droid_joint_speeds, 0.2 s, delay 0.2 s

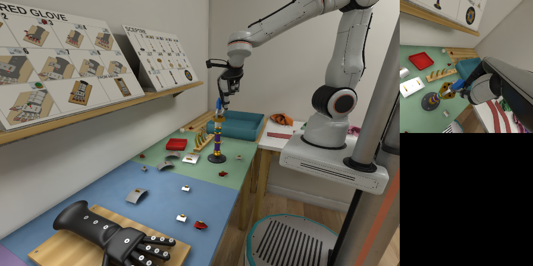R joints -37 -5 123 -68 81 78, 474 130 1070, -2 -10 -99, 70 -71 6, 0, tips 22 54 177, 23 78 178, 9 64 88, -14 61 79, -31 59 72. Torso joints 534. Base. Camera 46 914 1281, 55 -75 -37, -81 -59 0

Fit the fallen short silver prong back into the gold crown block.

[0.00, 0.03, 0.03, 0.00, -0.05, 0.06, 1.00, 0.000, 0.000, 0.000, 0.000, 0.000, 0.000, 0.000, 0.000, 0.000, 0.000, 0.000, 0.000, 0.000, 0.000, 0.000, 0.000, 0.000, 0.000, 0.00]
